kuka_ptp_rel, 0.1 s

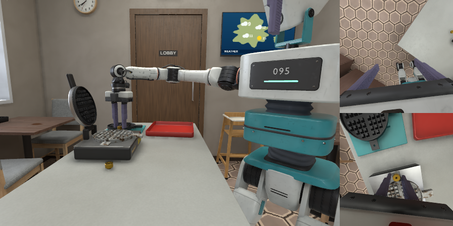R joints 117 81 -117 73 -86 91 -33, 405 -610 87, 0 0 -100, -42 91 0, 38. L joints 130 22 -95 62 -60 115 -134, 475 157 387, 0 0 -100, 0 -100 0, 128. Torso joints 334. Base. Camera 829 217 290, -67 -73 -15, -74 67 1

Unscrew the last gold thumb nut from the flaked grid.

R: PTP_REL {A1 -0.64, A2 -0.08, A3 0.72, A4 -0.24, A5 -0.04, A6 0.15, A7 10.80}
L: PTP_REL {A1 -0.03, A2 -0.02, A3 -0.01, A4 -0.06, A5 -0.02, A6 0.00, A7 -0.05}
